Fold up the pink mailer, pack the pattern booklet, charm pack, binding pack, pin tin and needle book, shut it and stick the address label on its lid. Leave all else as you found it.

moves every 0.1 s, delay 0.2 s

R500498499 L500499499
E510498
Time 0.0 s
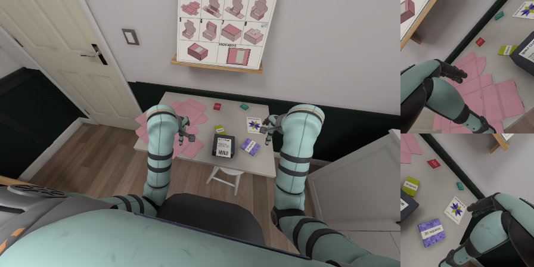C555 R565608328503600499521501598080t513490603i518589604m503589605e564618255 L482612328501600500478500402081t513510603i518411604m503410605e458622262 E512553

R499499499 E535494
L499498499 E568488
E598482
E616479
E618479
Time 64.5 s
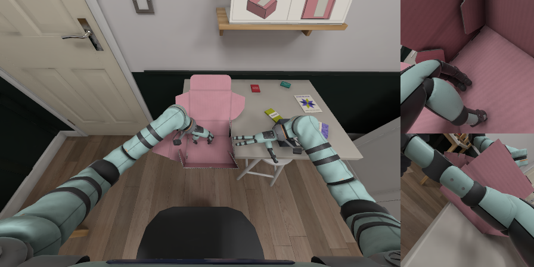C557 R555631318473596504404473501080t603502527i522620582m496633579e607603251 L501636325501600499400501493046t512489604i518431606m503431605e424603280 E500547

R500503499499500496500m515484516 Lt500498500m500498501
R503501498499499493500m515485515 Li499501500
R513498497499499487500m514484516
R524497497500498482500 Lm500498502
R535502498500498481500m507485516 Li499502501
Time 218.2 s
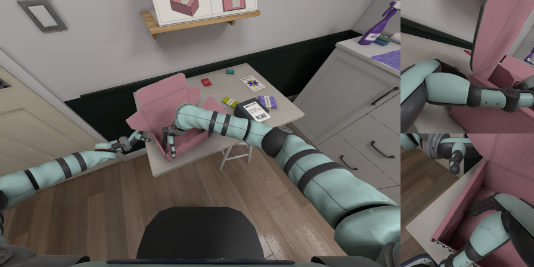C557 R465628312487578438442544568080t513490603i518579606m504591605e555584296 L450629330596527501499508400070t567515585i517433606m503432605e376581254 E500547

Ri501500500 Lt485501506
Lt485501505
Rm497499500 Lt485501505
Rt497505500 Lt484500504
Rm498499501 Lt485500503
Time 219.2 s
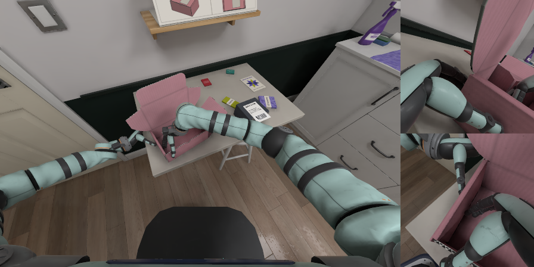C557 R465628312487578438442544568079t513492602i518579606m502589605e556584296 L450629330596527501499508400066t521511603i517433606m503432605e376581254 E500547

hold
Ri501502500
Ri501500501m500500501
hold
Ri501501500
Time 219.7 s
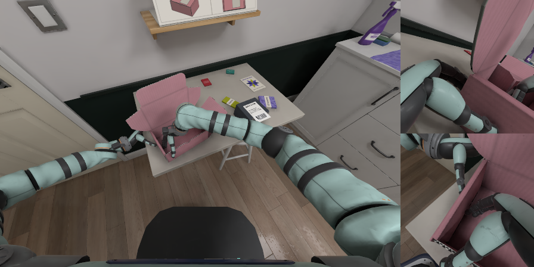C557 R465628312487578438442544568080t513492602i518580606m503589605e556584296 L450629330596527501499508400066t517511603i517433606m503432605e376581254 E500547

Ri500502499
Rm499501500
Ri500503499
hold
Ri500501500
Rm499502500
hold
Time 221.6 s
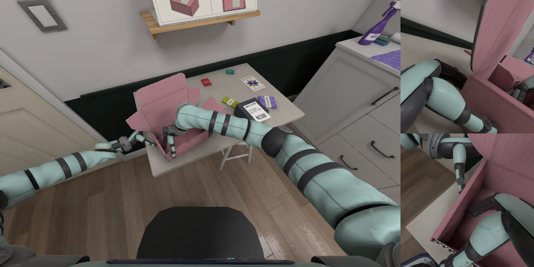C557 R465628312487577438442545568080t513490602i517580607m503589605e555584296 L450629330596527501499508400066t517511603i517433606m503432605e376581254 E500547

Ri501501499m500503499 L500498501492503495500
L500497502487505492500
Rt497504501 L499497502486505491500
L499497501486505491500
Ri500499501m499504500 L499498501486504490500
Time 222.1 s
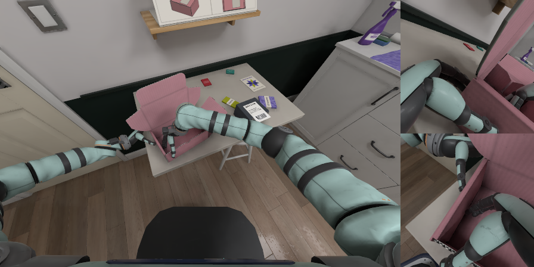C557 R465628312487577438442545568080t513491602i518580606m504589605e555584296 L450628331598518493494494400065t517511603i517434606m503432605e376578258 E500547

L499498502487502489500
L499498502487500488500
Ri501500500 L498499502487499488500m500500501
L499499501488499488500m500501501
Ri501501499 L499499501488498488500
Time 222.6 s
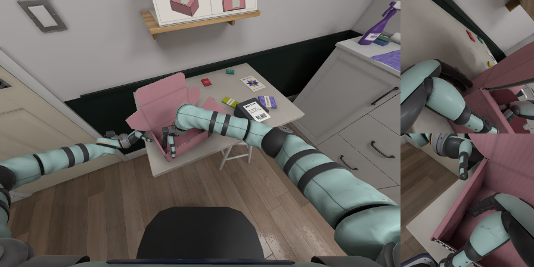C557 R465628312487577438442545568080t513490603i517581606m504590605e555584296 L449626331599494487486471405065t517511603i517434606m503432605e379576265 E500547

Rm499503500 L500499500487497488500m500503500
Rt495505500 L501499500487496489500m500505499
Ri500500501 L501498500487494490500m500506499
Ri500499501 L501498499487493490500m500508498
Ri501500500 L501498499488493490500m500508498
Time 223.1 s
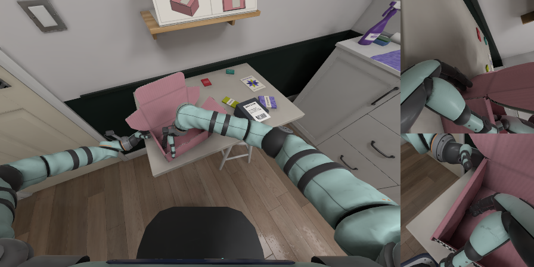C557 R465628312487577438442544568080t513491603i518581606m504590605e555584296 L448625332595470498483452414066t517511603i517434606m504431605e380579265 E500547

Ri501500499 L502497499488492493500m499508498
Ri501501499m499504500 L503497498488490498500m499506499
L504496498488488501500m499504500
Ri500499501 L504495498488488504500m499501501
Ri500498501 L504496498490491504500m499498502
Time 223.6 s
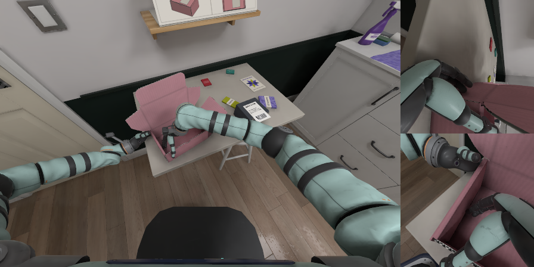C557 R465628312487577438442544568080t513492603i518581606m504589605e555584296 L449624334590462522491435425063t517511603i517435606m503435604e378579260 E500547

Ri500499500m499504500 L503497498495496502500m499495502
Lm500493501
Ri501500500 Lm500493500
Ri501499500 Lm501496498
Ri501499501 Lm501501497
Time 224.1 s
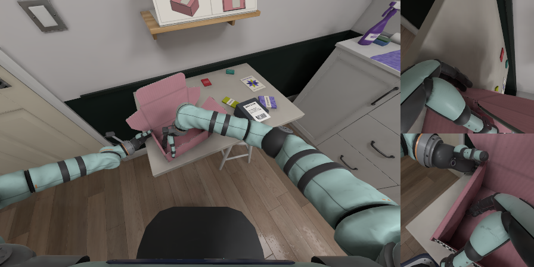C557 R465628312487578438442544568080t513492603i517581606m504589605e555584296 L450623334588469536502427432066t517511603i517435606m503430606e375578255 E500547

Rt496503501 Lm501505498
Ri501499500 Lm501510498
Lm500512499
Ri501501500 Lm499510500
Lm497509501
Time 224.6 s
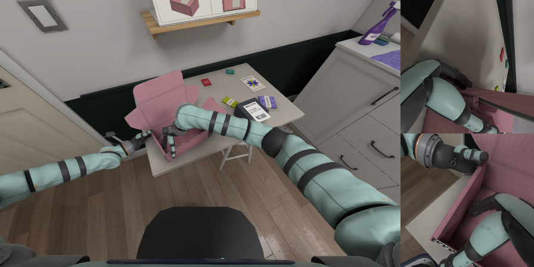C557 R465628312487578438442544568080t513490602i517580606m504589606e555584296 L450623334588469536502427432066t517511603i517435606m505431604e375578255 E500547

Rt496505500 Lm497508501
Lm497506501
Rt497504500i501501499m499504499 Lm498504500
Ri501502499 Lm499502499
Ri500503499 Lm500499498
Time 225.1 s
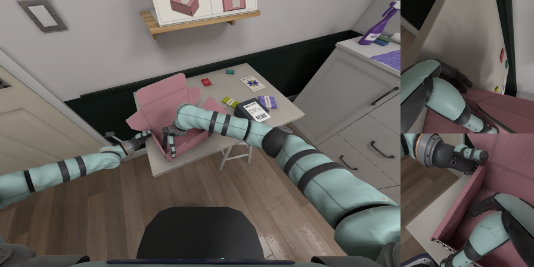C557 R465628312487578438442544568080t512491602i518580607m504589606e556584296 L449623334588469536502427432064t517511603i517435606m502435606e375578255 E500547

Rm498505499 Lm501497497
Rt496503500i500501500 Lm502496497
Lm503496498
Lm503497500
Rm498505500 Lm502500503
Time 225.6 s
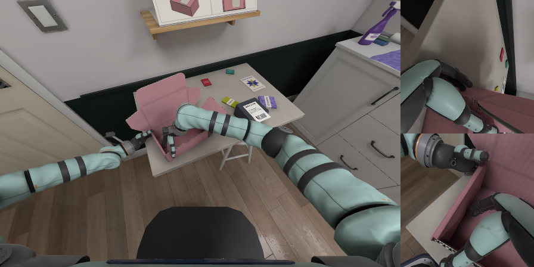C557 R465628312487578438442544568080t513492602i517582606m504589605e555584296 L450623334588469536502427432066t517511603i517435606m504431603e375578255 E500547

Lm499506503
Ri501500500 Lm496507503
Rm499506500 Lm495508502
Ri501500500 Lm496510500
Lm497509498
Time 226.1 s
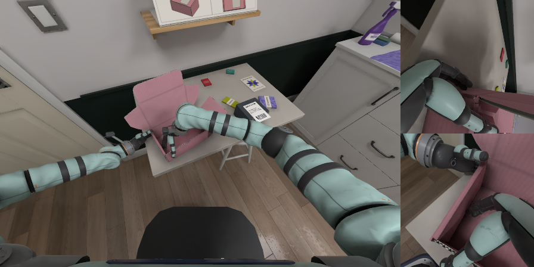C557 R465628312487578438442544568080t513492602i517582606m503589605e556584296 L449623334588469536502427432065t517511603i517435606m504431607e375578255 E500547

Lm498505497
Rt497503500i501500500 Lm500501497
Rm498507499 Lm502498497
Ri501499500 Lm504498497
Lm505499498
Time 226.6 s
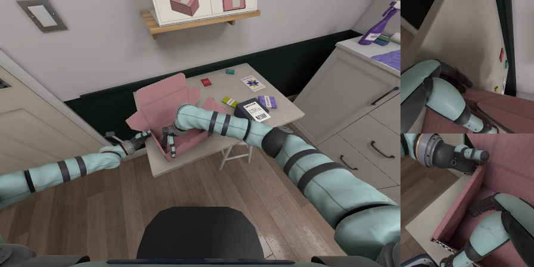C557 R465628312487578438442544568080t513492602i518582606m504589606e556584295 L449623334588469536502427432065t517511603i517435606m501432605e375578254 E500547

hold
Ri500498500m498508498 Lm500501501
Lm497502503
Lm495506503
Ri501498501 Lm495507502
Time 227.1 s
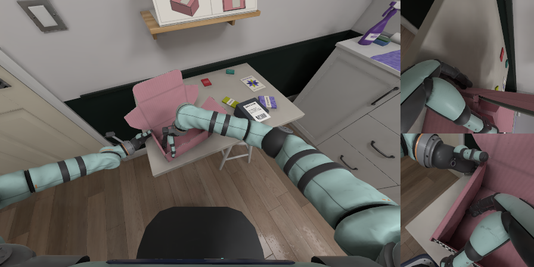C557 R465628312487578438442544568080t513492602i517581606m504589605e556584296 L450623334588469536502427432066t517511603i517435606m506431604e375578255 E500547

Lm496508501
Ri501498501 L502499499m497507500
Lm499505498
Lm501502497
Rm498509498 Lm503498497
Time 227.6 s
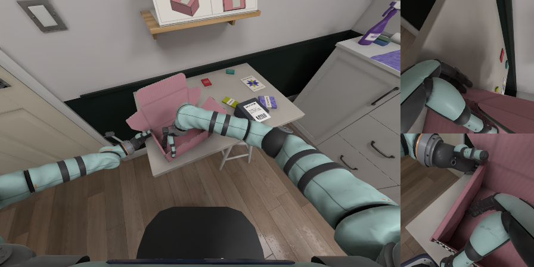C557 R465628312487578438442544568079t513492602i518580606m503589605e556584295 L449623334588469536502427432064t517511603i517435606m501434607e375578254 E500547

Rm498509499 Lm505496497
Ri500499500 Lm505497498
Rm498509499 Lm503498500
Ri501500500 Lm499501501
Lm496503502
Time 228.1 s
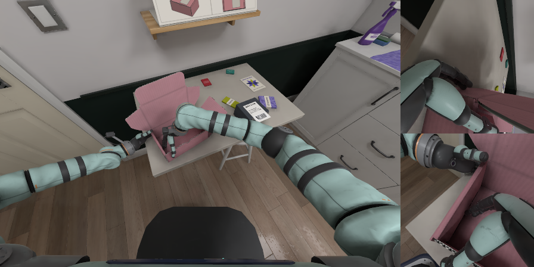C557 R465628312487578438442544568079t513492602i517579606m503589605e555584296 L450623334588469536502427432066t517511603i517435606m507430603e375578255 E500547

Ri501501499 Lm495506503
Lm495507502
Ri500501500m498510498 Lm496508502
Lm497507500
Lm499505498
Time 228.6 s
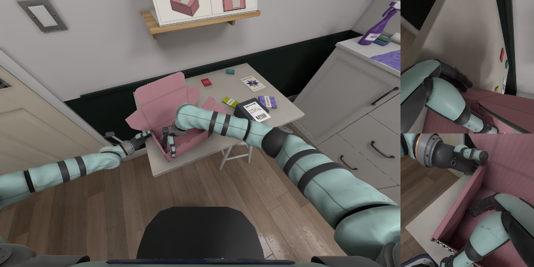C557 R465628312487578438442544568079t513492602i518579606m503589605e556584296 L449623334588469536502427432065t517511603i517435606m502433607e375578255 E500547

Lm500500497
Lm503496497
Lm504495497
Rm498510498 Lm505496497
L499499499m503499499
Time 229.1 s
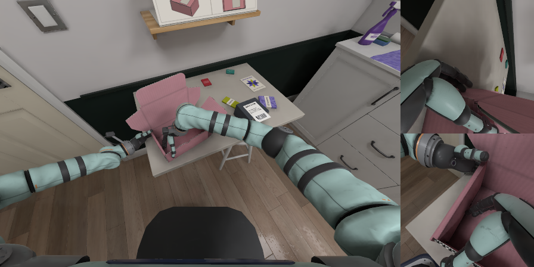C557 R465628312487578438442544568079t513492602i517580606m503589605e556584296 L450623334588469536502427432065t517511603i517435606m503432605e375578255 E500547

Rt498502500m498510498 L498499499m501502502
Ri501501500 Lm497506503
Lm496507503
Rm498511498 Lm495507502
Lm496509501
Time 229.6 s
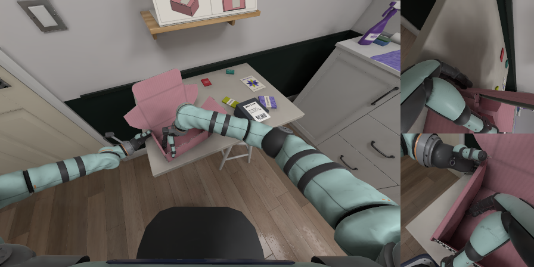C557 R465628312487578438442544568079t513493602i517580606m503589605e556584296 L449623334588469536502427432066t517511603i517435606m505430605e375578254 E500547

Ri501502500 Lt500495501m497505499
Ri501502499 Lt499484502m500500498
Lt498473503m501498498
Ri501502499 Lt498474502m502499498
Lt499477500m503500498
